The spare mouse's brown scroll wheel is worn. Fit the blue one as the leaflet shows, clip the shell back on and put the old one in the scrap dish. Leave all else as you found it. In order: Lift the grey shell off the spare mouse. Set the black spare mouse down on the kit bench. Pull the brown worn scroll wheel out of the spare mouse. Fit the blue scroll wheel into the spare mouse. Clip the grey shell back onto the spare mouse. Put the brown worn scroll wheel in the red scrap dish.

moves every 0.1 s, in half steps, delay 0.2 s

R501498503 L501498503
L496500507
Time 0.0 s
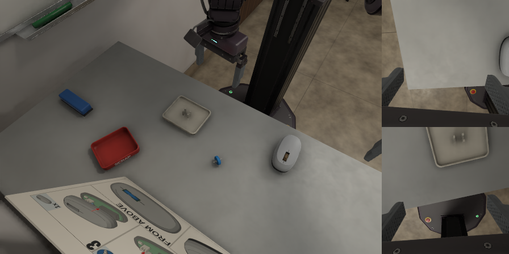C558 R514614361500600500427500568110e521568451 L591605286500600500427500569110e604568374

L491504513500498500500
L480512527500496500500
L468522539500494500500
L460528546500492500500e521500530
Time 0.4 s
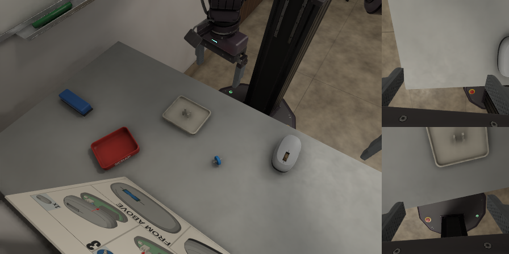C558 R514614361500600501427500568110e521568451 L589606288500600500426500568110e605568376

L459530552500492500500
L459530552499492502500e524500530
L458530554499492502500
L458530554500492500500
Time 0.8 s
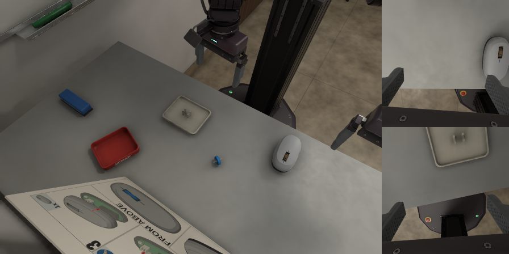C558 R514614362500600501427500568110e521568451 L579614300500600500422500562110e609568383

L457530555500492500500
L457530555500492500500
L456530553500492500500
L458530549500492500500
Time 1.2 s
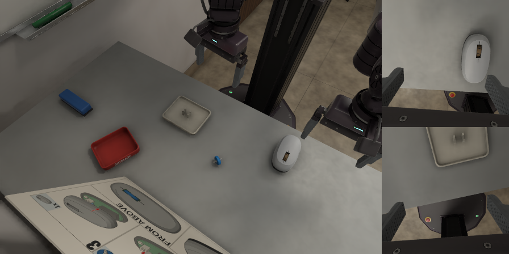C558 R514614362500600501427500568110e521568451 L569621311500600500418500557110e613567389

L460528546499492502500
L468522539499494502500
L477514528500496500500
L488506514
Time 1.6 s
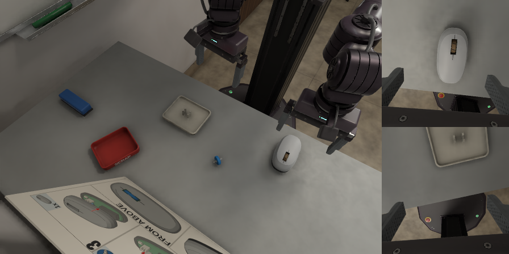C558 R514614362500600501427500568110e521568451 L562626319500600499415500553110e614567392

L497502505
hold
L501498503
hold
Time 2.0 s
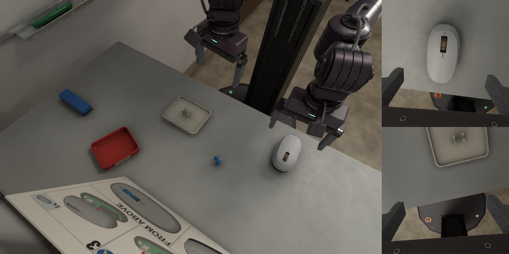C558 R514614362500600501427500568110e521568451 L560628321500600500415500552110e614567392

hold
L501498503
L501496503
hold
L501498503
hold
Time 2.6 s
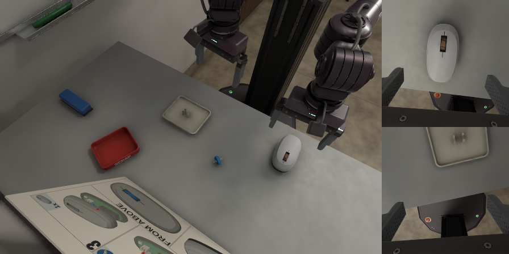C558 R514614362500600501427500568110e521568451 L560627321500600500415500552110e615567392

hold
L500508500500498500478
L501520498
L499528497
L501532496
L499536494
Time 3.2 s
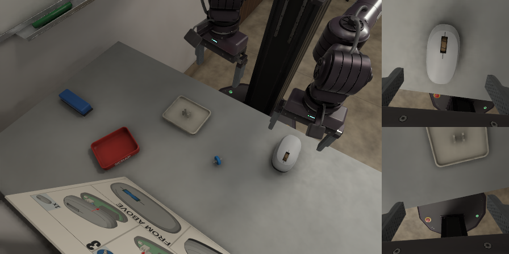C558 R514614362500600501427500568110e521568451 L560631321500600500414500552105e612567392

L501536496
L501530496
L499520497
L500510500
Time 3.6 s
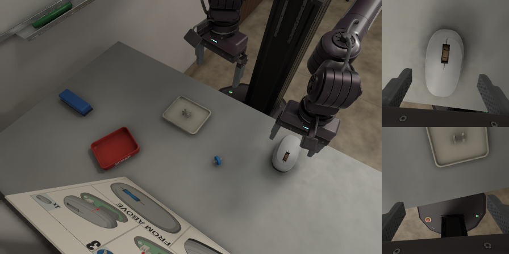C558 R514614362500600501427500568110e521568451 L560638319500600500414500552088e608567393

hold
hold
L502498501
L502500501500500500485
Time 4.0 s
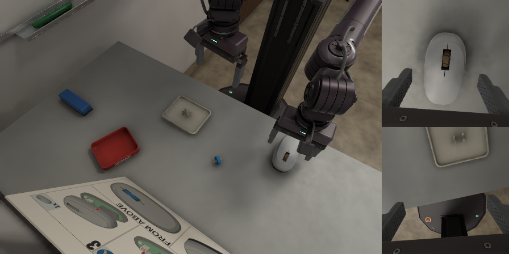C558 R514614362500600501427500568110e521568451 L560641319500600500414500552088e607567393

L502502501
L502506501
L502510501
L502512501500502500500
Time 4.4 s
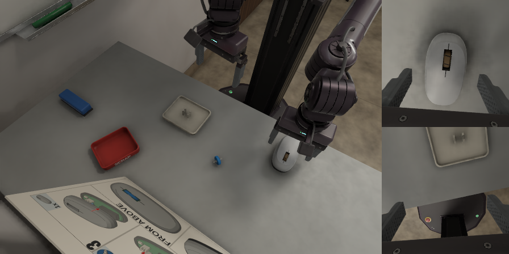C558 R514614362500600501427500568110e521568451 L561642319500600500414500552088e607567393

L501512503
L499512502
L500510500
L502506501
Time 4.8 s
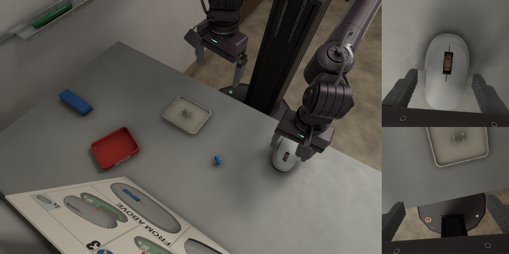C558 R514614362500600501427500568110e521568451 L561645319500600500415500552073e606567393

L502502501
hold
hold
L501498503500500500493
hold
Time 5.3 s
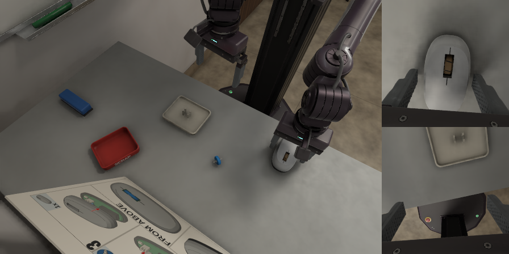C558 R514614362500600501427500568110e521568451 L561646319500600500415500552073e605567393

hold
L500500500500500500504
hold
hold
L501498503
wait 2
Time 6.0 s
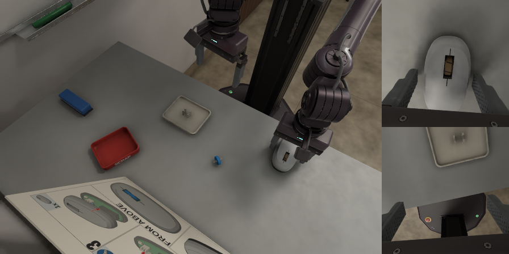C558 R514614362500600501427500568110e521568451 L561646318500600500415500552068e605567393

L501498503500500500493
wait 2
L501498503500500500504
hold
L502498501497500501493
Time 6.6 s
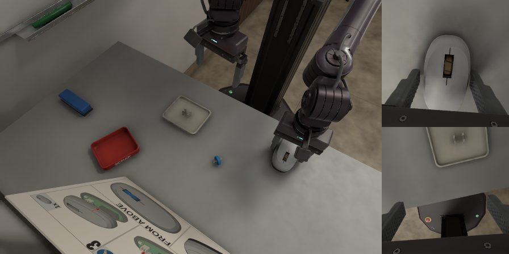C558 R514614362500600501427500568110e521568451 L561646319500600500415500552060e605567393

hold
L499500502500500500500
hold
hold
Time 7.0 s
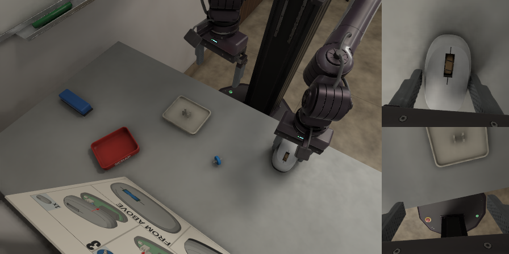C558 R514614362500600501427500568110e521568451 L561646319500600500415500552058e605567393

hold
L502498501500500500493
L501498503500500500504
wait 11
L500494500
L500492500
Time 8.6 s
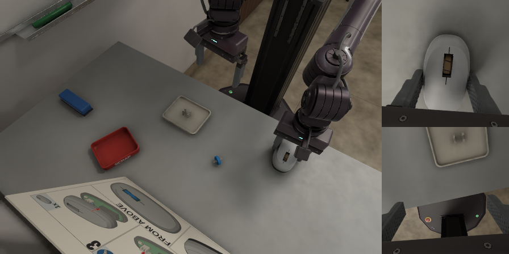C558 R514614362500600501427500568110e521568451 L561646319500600500415500552057e605567393

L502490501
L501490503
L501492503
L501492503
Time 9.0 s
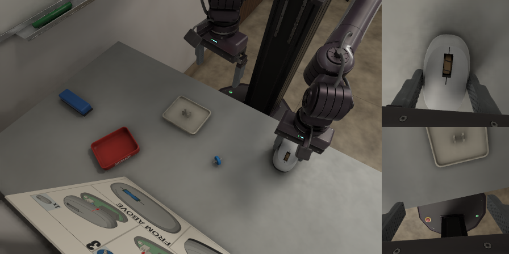C558 R514614362500600501427500568110e521568451 L561644318500600500415500552057e606567393

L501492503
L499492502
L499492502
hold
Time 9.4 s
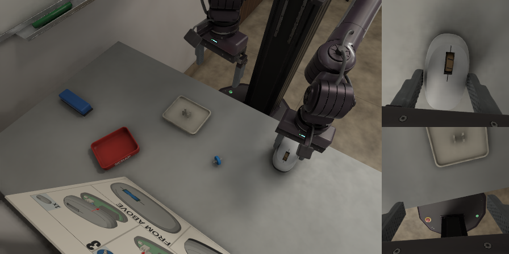C558 R514614362500600501427500568110e521568451 L561643318500600500415500552058e607567393

L501496503500500500504
hold
hold
hold
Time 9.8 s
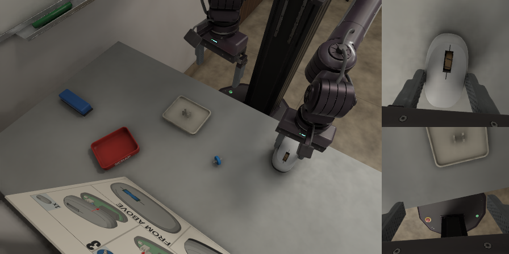C558 R514614362500600501427500568110e521568451 L561642318500600500415500552055e607567393

hold
hold
hold
hold
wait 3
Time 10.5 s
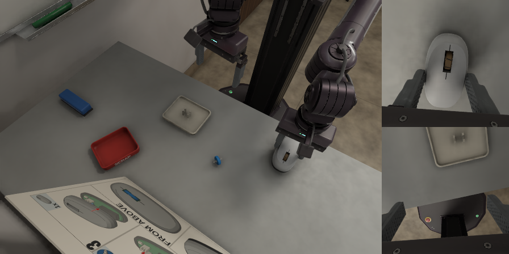C558 R514614362500600501427500568110e521568451 L561642318500600500415500552055e607567393

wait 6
L502494501
L502492501
L501492503
L501492503
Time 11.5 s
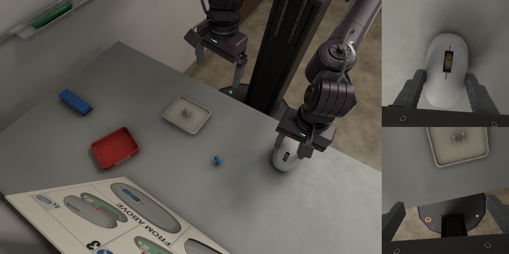C558 R514614362500600501427500568110e521568451 L561641318500600500415500552055e607567393

L502492501
L502492501
L501492503
hold
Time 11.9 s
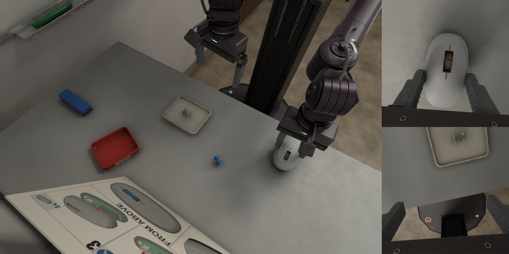C558 R514614362500600501427500568110e521568451 L561640318500600500415500552055e608567393

hold
hold
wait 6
L499502502
L499504502
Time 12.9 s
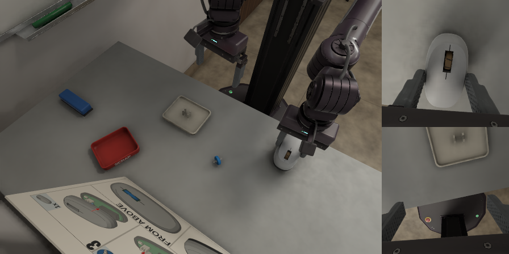C558 R514614362500600501427500568110e521568451 L561640318500600500415500552055e608567393

L499504502
L501504503
L501504503
L501504503
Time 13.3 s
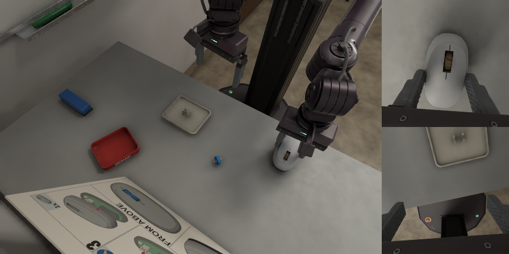C558 R514614362500600501427500568110e521568451 L561641318500600500415500552055e607567393

L502504501
hold
L501500503
L499502502
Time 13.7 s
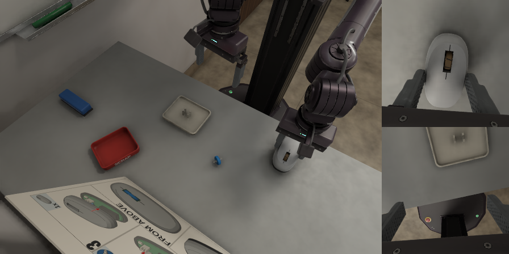C558 R514614362500600501427500568110e521568451 L561642318500600500415500552055e607567393

hold
L501498503
hold
hold
hold
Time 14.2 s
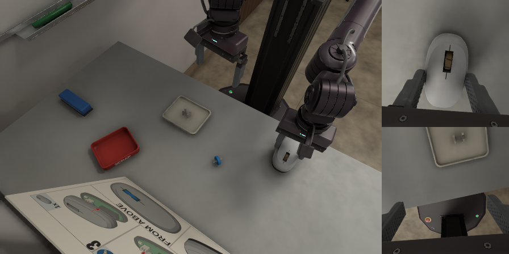C558 R514614362500600501427500568110e521568451 L561642318500600500415500552055e607567393

hold
hold
L501498503500500500515
L499500502500500500511
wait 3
